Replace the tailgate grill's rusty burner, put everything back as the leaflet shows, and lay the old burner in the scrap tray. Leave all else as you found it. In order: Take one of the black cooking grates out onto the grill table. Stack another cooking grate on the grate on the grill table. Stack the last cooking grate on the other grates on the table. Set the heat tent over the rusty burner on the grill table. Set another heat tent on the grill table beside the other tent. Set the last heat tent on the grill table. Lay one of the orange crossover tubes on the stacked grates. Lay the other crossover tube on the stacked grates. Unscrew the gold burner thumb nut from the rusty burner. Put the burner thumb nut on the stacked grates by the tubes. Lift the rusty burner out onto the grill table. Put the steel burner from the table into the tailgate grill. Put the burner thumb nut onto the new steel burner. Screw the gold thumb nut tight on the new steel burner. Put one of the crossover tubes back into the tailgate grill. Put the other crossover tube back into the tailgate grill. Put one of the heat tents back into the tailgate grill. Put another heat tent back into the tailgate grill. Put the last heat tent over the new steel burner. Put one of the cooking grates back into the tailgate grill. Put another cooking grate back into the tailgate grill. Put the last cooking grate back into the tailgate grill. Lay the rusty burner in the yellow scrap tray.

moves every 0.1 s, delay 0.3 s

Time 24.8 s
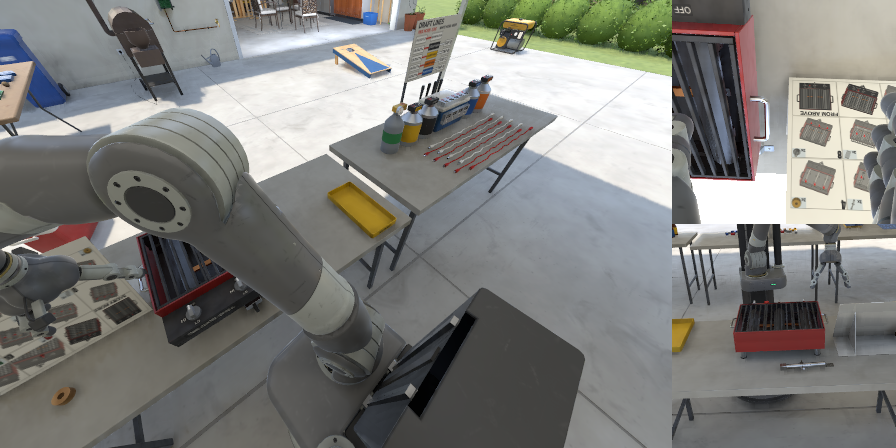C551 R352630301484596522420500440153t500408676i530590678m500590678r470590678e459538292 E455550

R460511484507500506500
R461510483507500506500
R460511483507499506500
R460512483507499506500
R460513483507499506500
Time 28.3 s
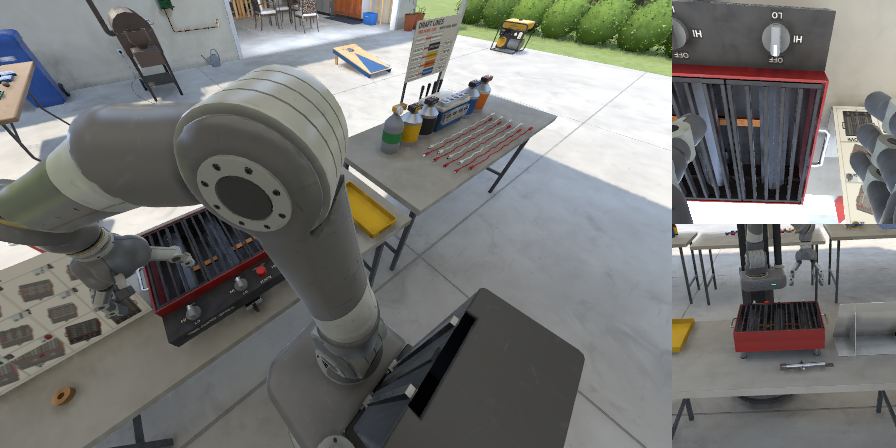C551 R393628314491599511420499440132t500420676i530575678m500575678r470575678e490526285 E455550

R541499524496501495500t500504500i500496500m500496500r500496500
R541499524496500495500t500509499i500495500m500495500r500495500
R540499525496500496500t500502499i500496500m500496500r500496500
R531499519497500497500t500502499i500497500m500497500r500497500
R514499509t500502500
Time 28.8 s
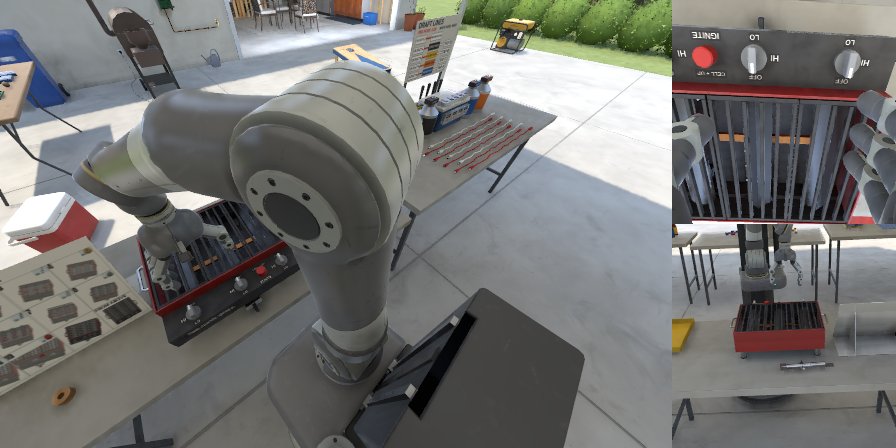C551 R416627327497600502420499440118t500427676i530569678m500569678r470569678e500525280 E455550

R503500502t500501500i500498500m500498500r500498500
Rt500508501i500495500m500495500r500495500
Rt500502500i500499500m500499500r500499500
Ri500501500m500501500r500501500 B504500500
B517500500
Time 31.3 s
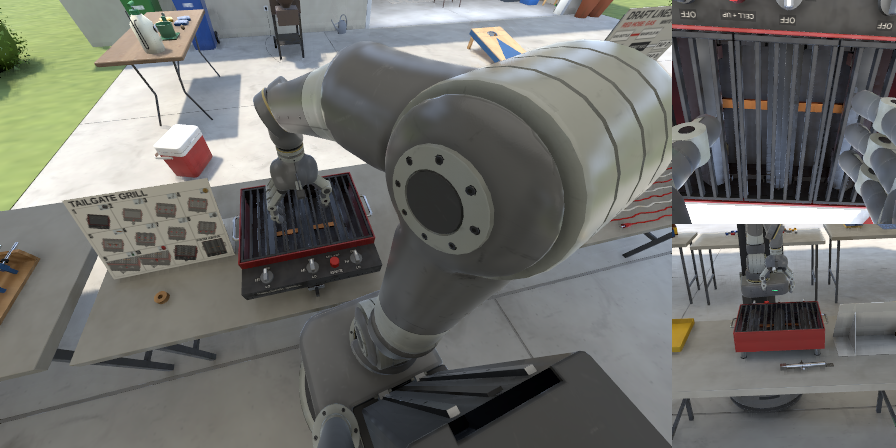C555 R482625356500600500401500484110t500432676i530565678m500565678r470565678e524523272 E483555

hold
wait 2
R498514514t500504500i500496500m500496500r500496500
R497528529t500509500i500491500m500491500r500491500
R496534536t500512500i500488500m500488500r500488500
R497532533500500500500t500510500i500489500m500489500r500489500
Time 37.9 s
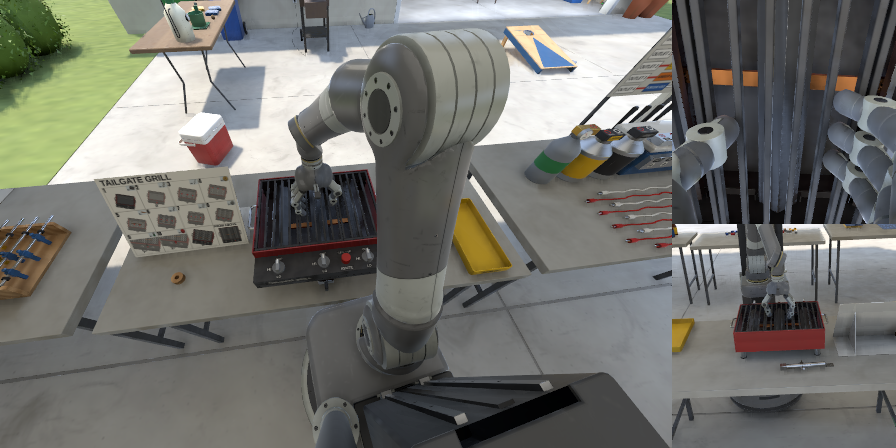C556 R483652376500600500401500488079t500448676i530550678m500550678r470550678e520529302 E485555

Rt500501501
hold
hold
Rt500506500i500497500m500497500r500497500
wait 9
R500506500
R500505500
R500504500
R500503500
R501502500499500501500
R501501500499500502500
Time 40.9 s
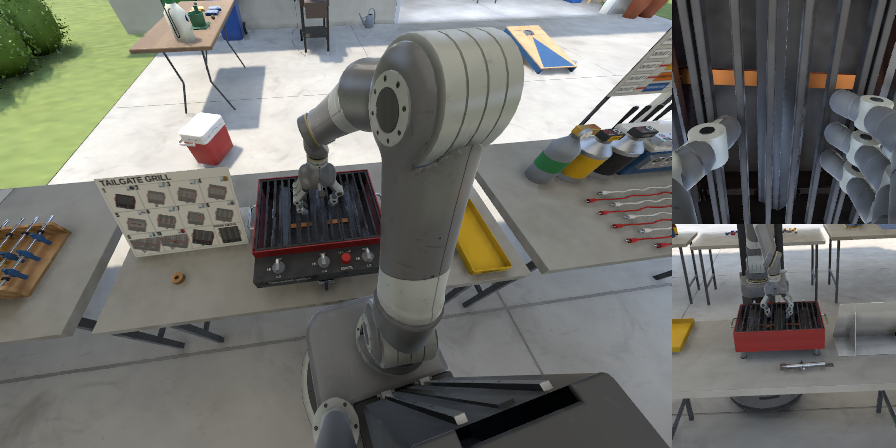C556 R484652376493600499401493488073t500450676i530546678m500546678r470546678e522528301 E485555

Ri500498500m500498500r500498500
hold
Rt500506499i500498500m500498500r500498500
Rt500504500i500501500m500501500r500501500
Rt500499500i500504500m500504500r500504500
Rt500496500i500506500m500506500r500506500
Rt500496500i500506500
Rt500496500
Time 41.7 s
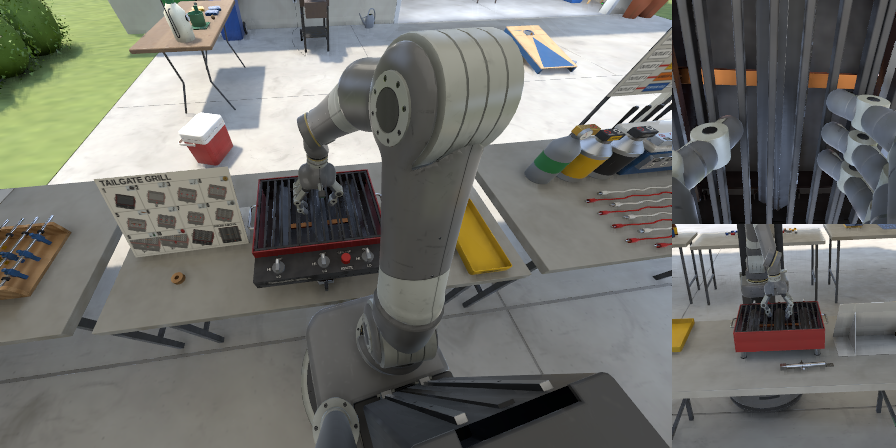C556 R484652376493600499401493488070t500452676i530544678m500544678r470544678e522528301 E485555

Rt500497500m500502500r500502500
Rt500497500
R500500500t500497500
R501495500500500498500t500497500
R501490499500500496500t500497500
R499487499501500496500t500499500
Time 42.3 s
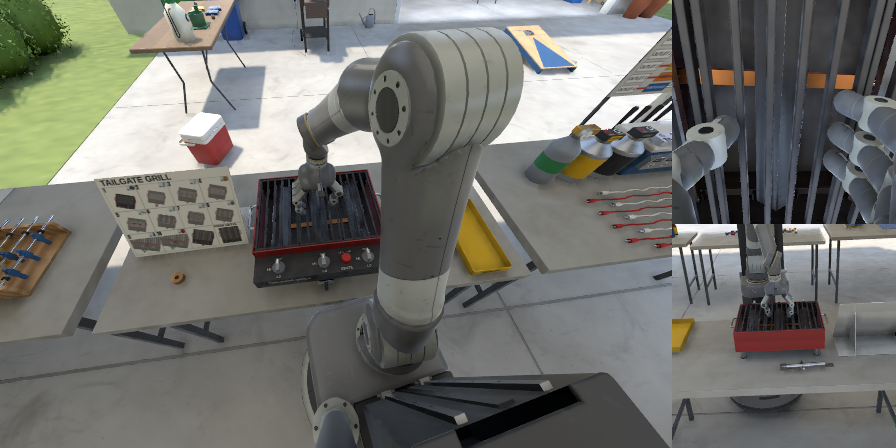C556 R483652376493600499401493488079t500448676i530550678m500550678r470550678e522528301 E485555

R499488500501500496500t500501500
R500493500
R500498500
hold
hold
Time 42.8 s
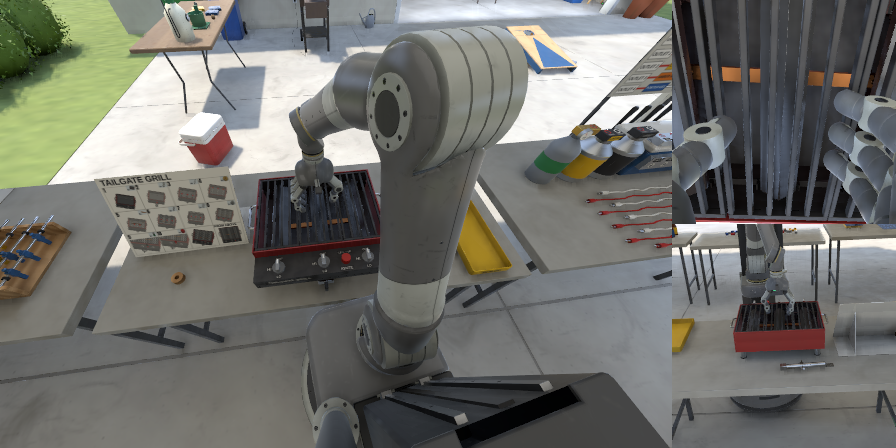C556 R483646376500600500401500488081t500446676i530550678m500550678r470550678e521528298 E485555

hold
Rt500495502i500510501m500506502r500510501
Rt500482504i500532500m500519503r500532500
Rt500472503i500559489m500531501r500554492
Rt500469499i500552486m500533498r500556484
Rt500478498i500538483m500523497r500538483
Ri500521486
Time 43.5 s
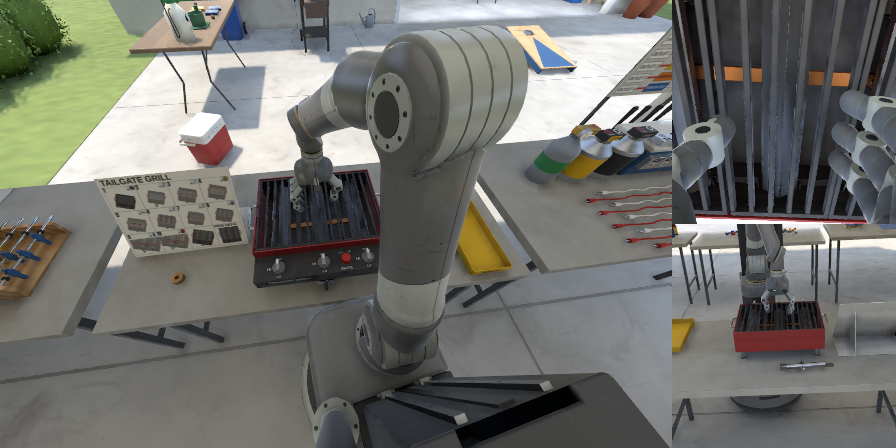C556 R483646376500600500401500488102t500437679i530570680m500562681r470570680e521528298 E485555

Rt500492498i500514490r500512490
hold
Rt500501498m500496500
R500502500t500511499m500488500r500503498
R499504500m500488500
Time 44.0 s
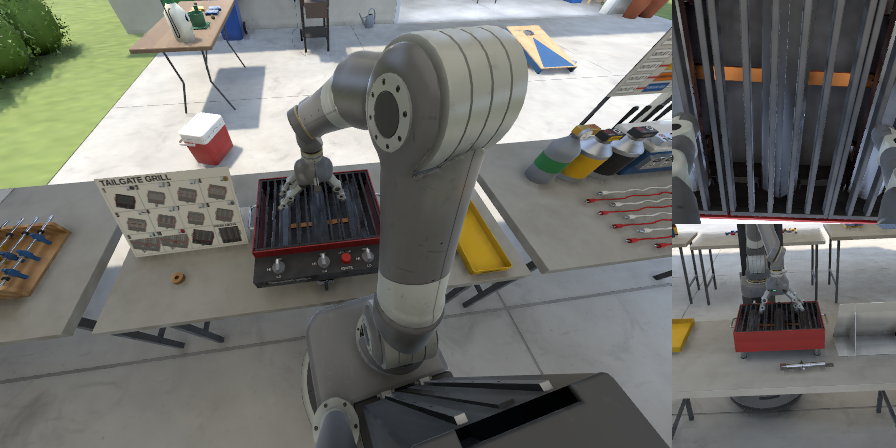C556 R483646376500600500401500488153t500410677i530623658m500591678r470620660e521528298 E485555

Rt500510499m500489499
R500501500t500508500m500489500
Rt500507500m500489500
Rt500506500m500488500
Rt500506500m500489500
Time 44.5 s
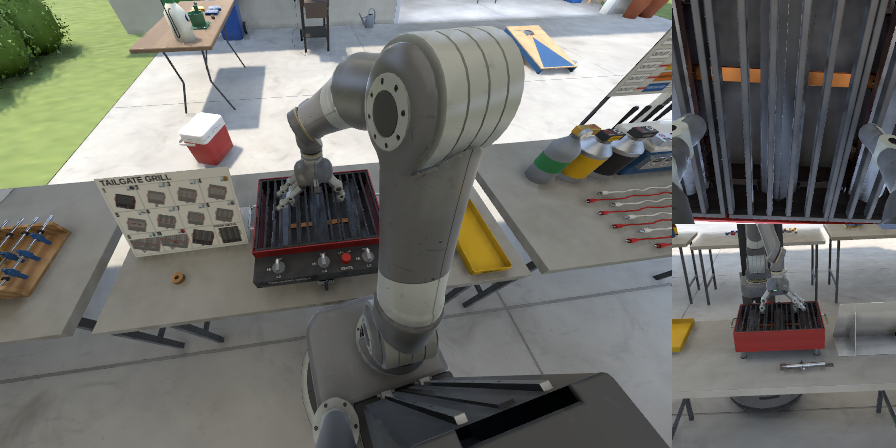C556 R483647376500600500401500488132t500421676i530625657m500576678r470625657e521528299 E485555

Rt500507500m500488500
Rt500508500m500488500
Rt500509500m500488500
Rt500509499m500488497
Rt500509500m500488492
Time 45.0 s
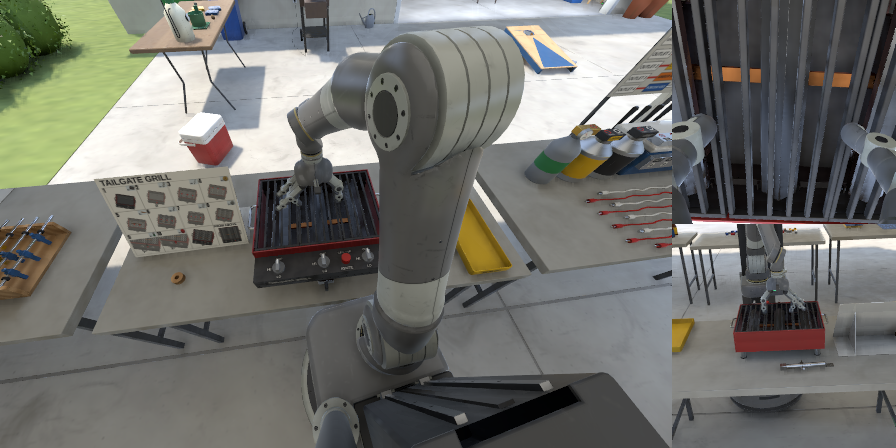C556 R483647376500600500401500488105t500430676i530625657m500558678r470625657e521528299 E485555

Rt500509500m500488487
Rt500510500m500488485
Rt500510500m500491490
Rt500509498m500497495
Rt500511490m500498498
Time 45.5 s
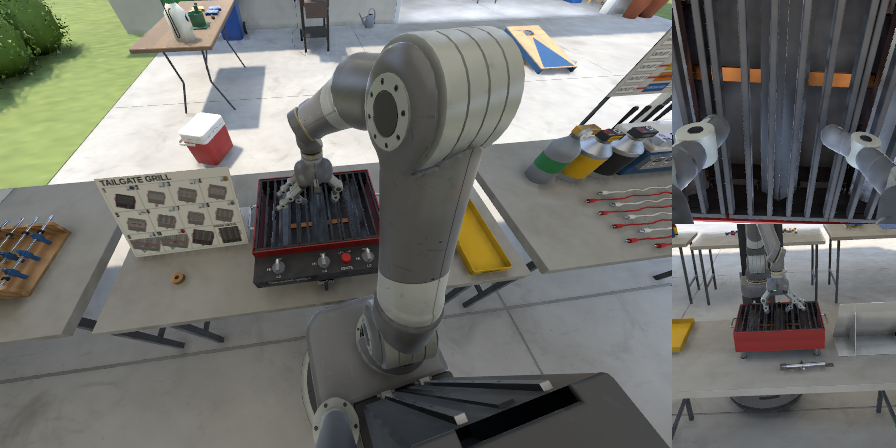C556 R483647376500600500401500488074t500442676i530625657m500538668r470625657e521528299 E485555

Rt500512486
Rt500512484
Rt500509493i500499501m500497499
Rt500507501i500497503m500487495r500497503
Rt500496504i500499500m500501500r500499500
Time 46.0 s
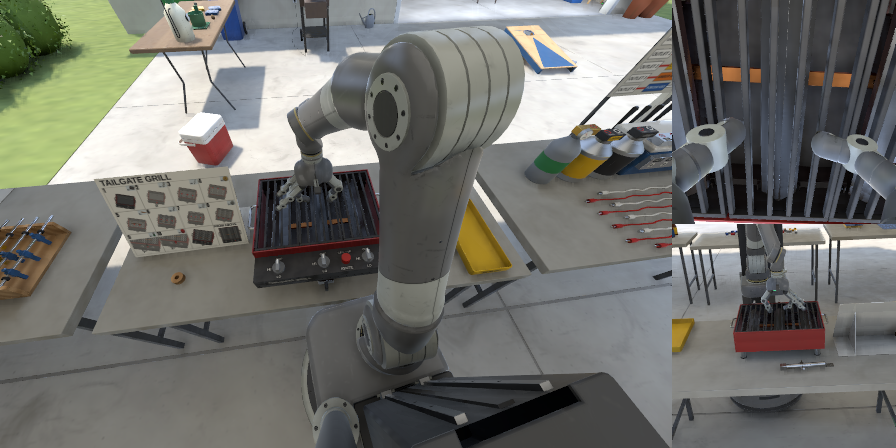C556 R483647376500600500401500488050t500459666i530625657m500532660r470625657e521528299 E485555

Rt500499497i500500499m500503501
Rt500500495r500502498
Rt500502498i500503497m500498500r500501499
Rt500507498i500501499m500486494r500497503
Rt500499500i500505495m500498500r500500501
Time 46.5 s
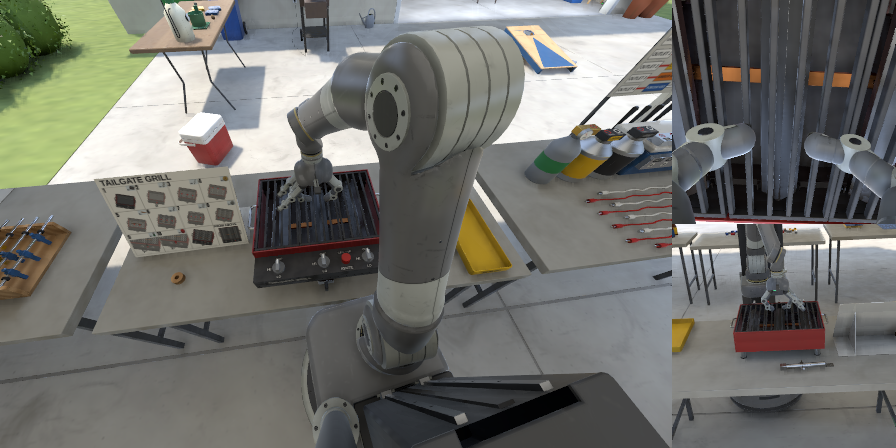C556 R483647376500600500401500488043t500464661i530620661m500530659r470623658e521528299 E485555

Rt500500499i500503497m500505502r500501499
R500502500t500500499i500506494m500508504
R500506500r500501499
R500509500t500503499m500499500r500503497
R500510501t500502500m500499500r500503497
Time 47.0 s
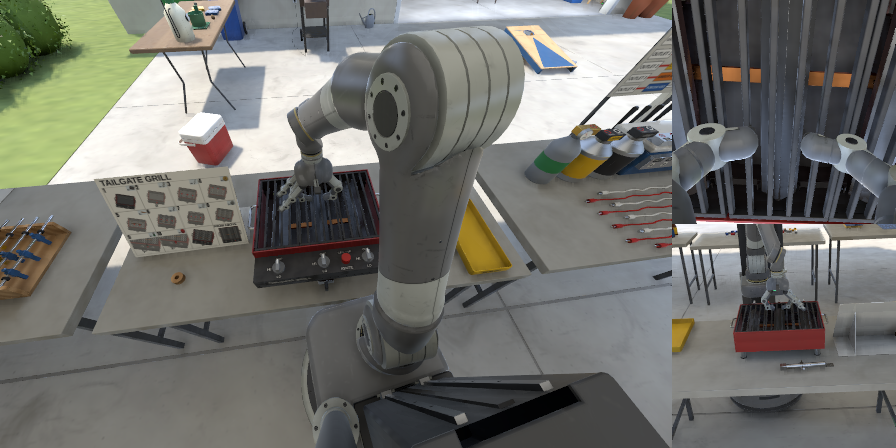C556 R483647376500600500401500488039t500466658i530618663m500528659r470623658e521528299 E485555

R500509501t500503500i500506495m500497499r500503497
R500508500t500506499i500503497m500492497r500501499
R500507499t500502500i500505496m500496499r500504496
R500505500t500505498i500499500m500491497r500501499
R500504500t500499501i500503497m500503502r500505496
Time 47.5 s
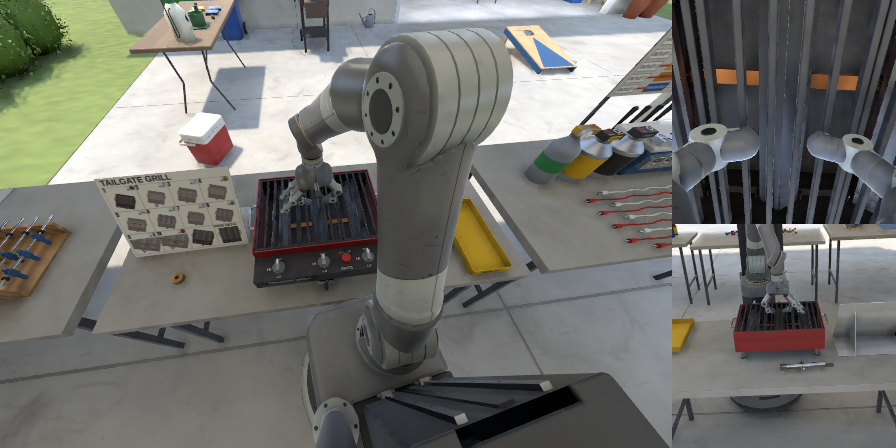C556 R483652376500600499401500488035t500469658i530621661m500528660r470620661e520529302 E485555

R500504500i500502498r500503497
R500504500r500505496
R500504501r500505496
R500504500
R501504500r500502498
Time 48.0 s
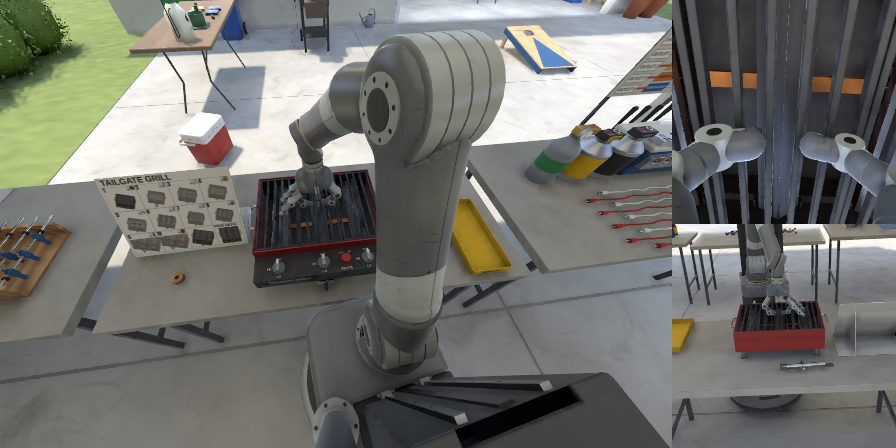C556 R483655376500600500401500488031t500472658i530624657m500525660r470620661e520530303 E485555

Rr500501499
hold
hold
Rt500504501m500495500
hold
Rt500504501m500495500
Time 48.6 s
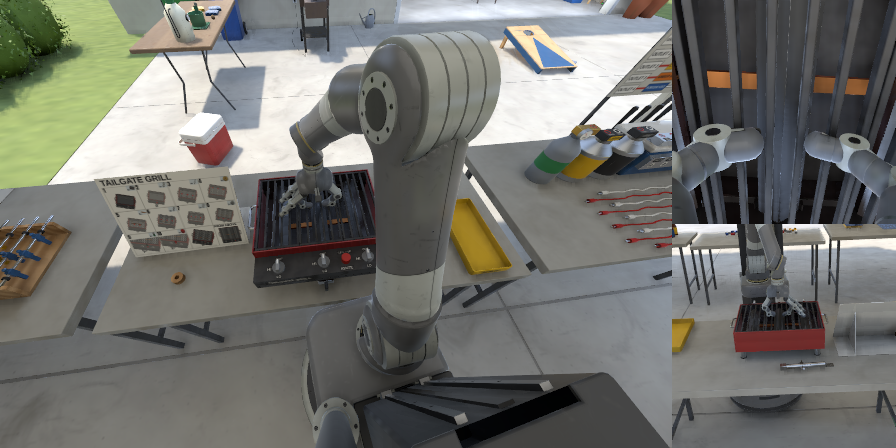C556 R483656376500600500401500488032t500472657i530624657m500527660r470624657e520530304 E485555

Rt500503501m500500499
Rt500501499i500499501m500494497r500499501
Ri500497503r500497503
Ri500495504r500496503
Rt500502499i500494505m500493498
R501502500t500503499i500494505m500493498r500497503
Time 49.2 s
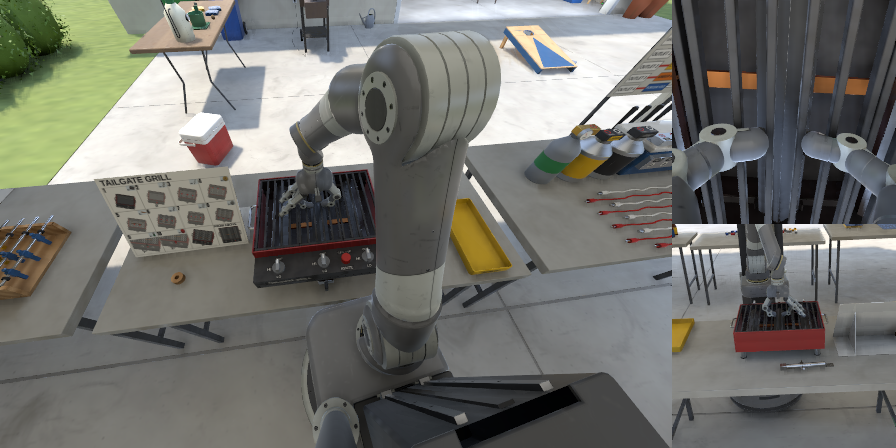C556 R483656376500600500401500488026t500475657i530624657m500524660r470624657e520530304 E485555

Rt500504498i500494505m500492497r500493505
Rt500505498i500493505m500491497r500493506
hold
Rt500506498i500493505m500490496r500493505
Rt500507497i500495504m500489495r500495504
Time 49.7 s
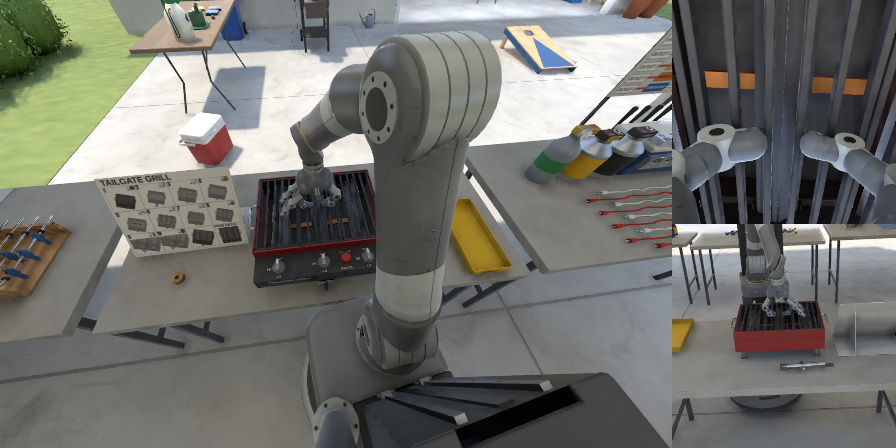C556 R483656376499600500401499488026t500474657i530621660m500523660r470621660e520530304 E485555

Rm500488495r500495504
R501502500t500508497i500496504m500487494r500494505
R501501500i500494504m500486493r500494504
R501499500t500509496i500493505m500485493r500495503
R501498500t500510495i500495503m500484492r500496503
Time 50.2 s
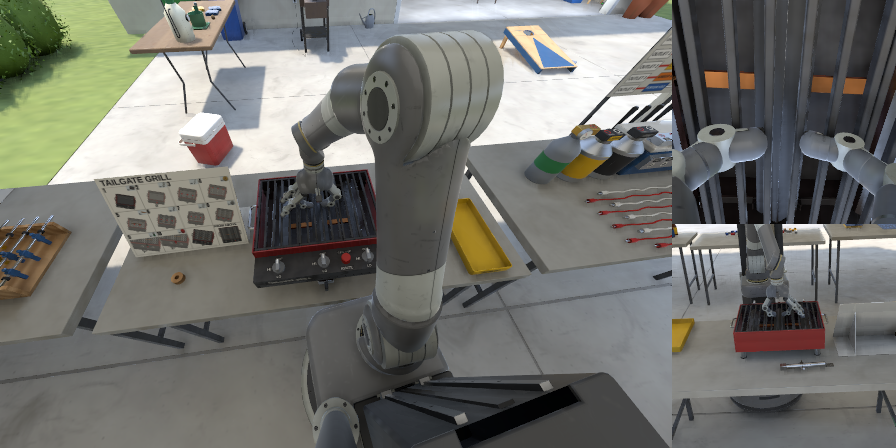C556 R483656376498600500401498488025t500475658i530618662m500523661r470619662e520530304 E485555

Ri500496503m500483491r500496503
R500496500
R500494500t500511494i500496503m500481490r500496503
R500492500
R501491500t500510495i500497502m500485492r500497502
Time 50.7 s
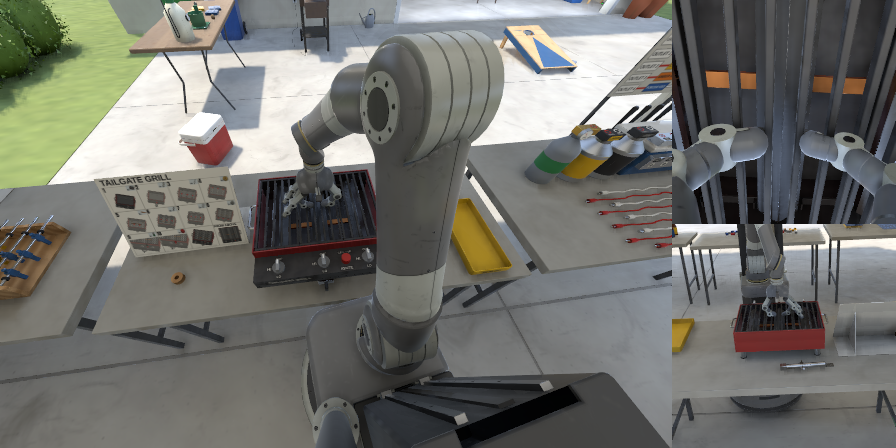C556 R483656376499600499401499488025t500475658i530613666m500523661r470613666e520530303 E485555

R500494500t500507498i500497502m500493498
R500496500t500496505i500515489m500506508r500515488
R500498500t500499505m500504508
Rt500502503m500502506
Rt500505501m500498502
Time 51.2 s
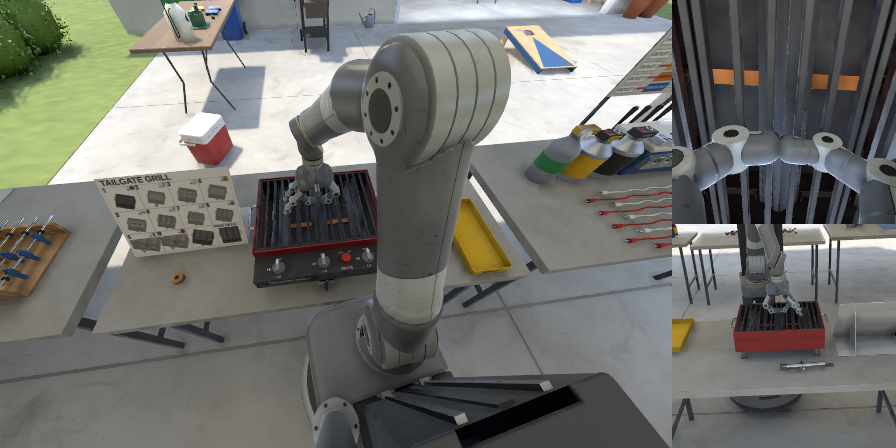C556 R483652376500600500401500488000t500485654i530611668m500506654r470611667e520529301 E485555

Rt500506500
R500501500t500492500m500511500
R500502500t500484500m500519500
R500503500500500501500t500484500
R500503500
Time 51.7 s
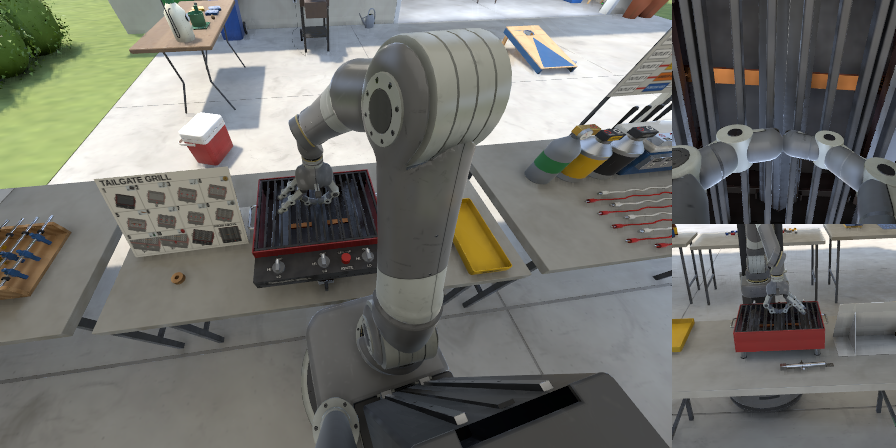C556 R483652376500600500401500488000t500487658i530624657m500509660r470625657e520529302 E485555

R500503500
R500503499
R500502499
R500502500
R500502500
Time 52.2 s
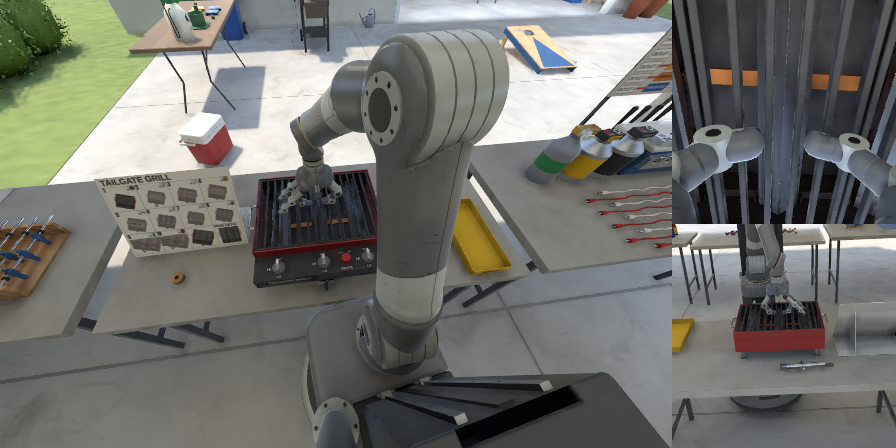C556 R483654376499600500401499488032t500471657i530624657m500527660r470625657e520529302 E485555

R500502500
R500502500
R500502500
R500502500t500501500
R500502500
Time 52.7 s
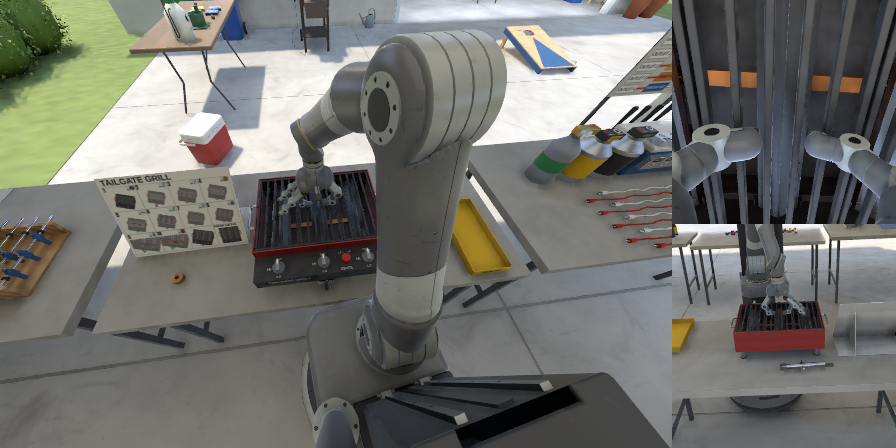C556 R483655376499600500401499488033t500471658i530624657m500527660r470625657e520529303 E485555

Rt500502500m500497499r500499501
R500501500t500504499i500497503m500494498r500496504
R501501499t500502499i500499500m500496498r500500501
R501501499t500506498i500497503m500490496r500495504
R500501500t500501500i500501499m500498500r500501499
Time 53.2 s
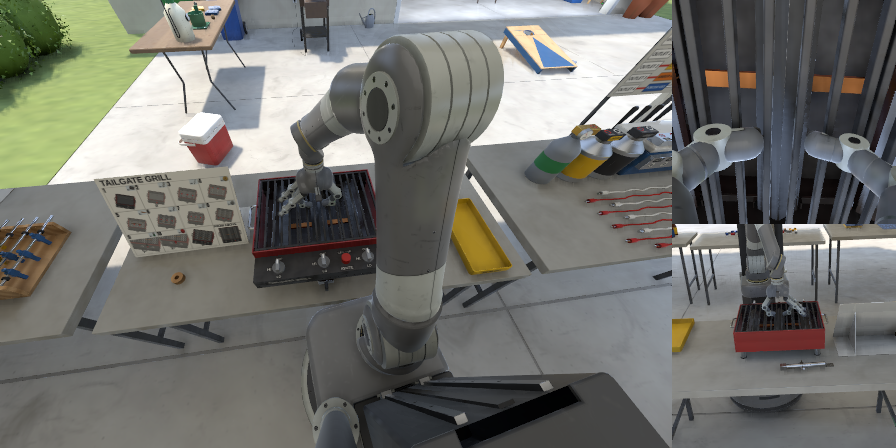C556 R483656376499600500401499488029t500472658i530624657m500525660r470624658e520530303 E485555

Rt500504498i500496503m500493498r500499501
Rt500499501i500502498m500505503r500505495
Rr500505495
Rr500505495
R500500500t500496500i500506495m500508501r500503497
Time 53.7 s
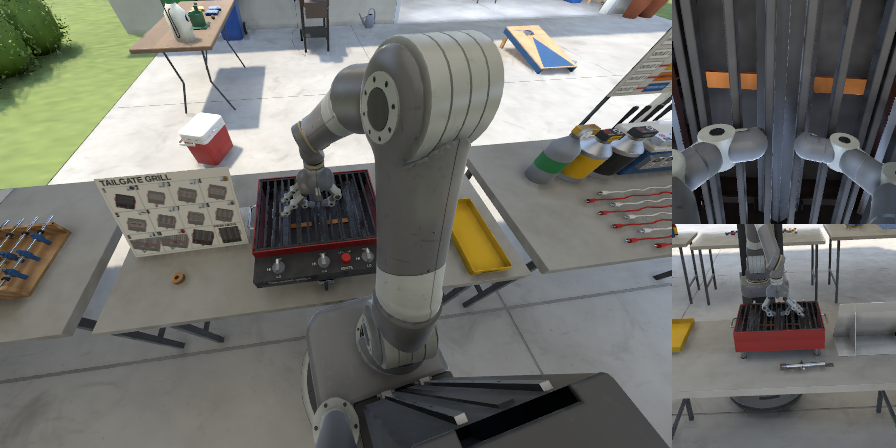C556 R483656376499600500401499488020t500475657i530619662m500518658r470621661e520530303 E485555

R500499500500500499500m500508501r500504497
R500498500t500494500i500502498m500512501r500506495
R500497500500500499500m500506501r500505495
R498495500m500502500r500502498
R493493499r500501499
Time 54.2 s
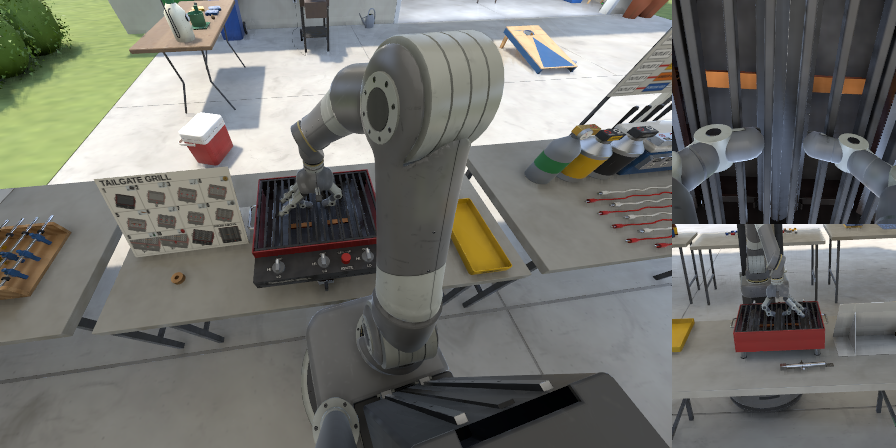C556 R483655376499600500401499488035t500471658i530625657m500528660r470623658e520530303 E485555

R490492498m500499500r500503497
R490492498r500503497
R482493498
R468497496r500503497
R458500494
